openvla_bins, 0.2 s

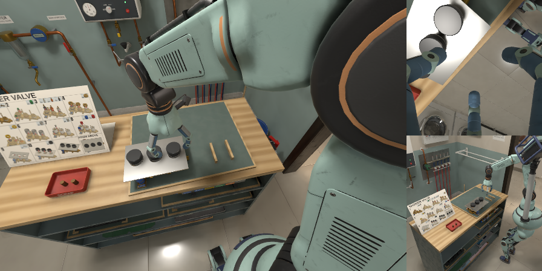R -103 25 528, 0 62 78, 37 73 -58, 78, tips 0 -47 147, 41 23 147, -40 23 147. Base. Head -17 52. Camera 669, 0 -62 -78

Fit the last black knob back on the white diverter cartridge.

132 134 106 128 128 128 140 128 128 128 128 128 128 128 128 128 128 128 128 128 128
